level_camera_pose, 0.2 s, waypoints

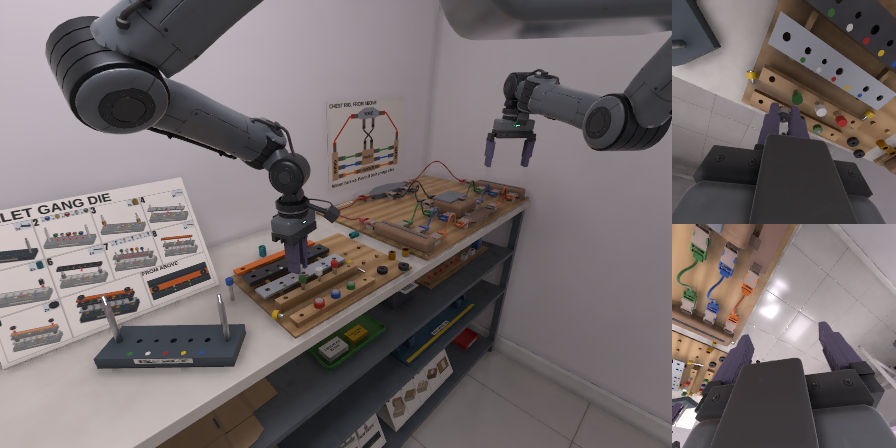R 501 234 962, 0 100 0, 100 0 -8, 94. L -94 374 630, 0 100 0, 50 0 86, 16. Base. Camera 490, -1 40 92, 100 2 0
R625559491500600500600500492094 L477594407500600500550500586016 B500500500

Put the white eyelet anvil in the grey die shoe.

R625559491500600500600500493094 L466593403500600500544500590000
